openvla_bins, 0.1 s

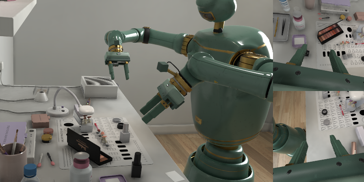R -75 -65 1400, 16 91 -38, -93 1 -37, 60. L 27 70 909, -74 65 14, -7 -29 96, 60. Camera 1243, 10 -95 -28

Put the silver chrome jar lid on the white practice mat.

done
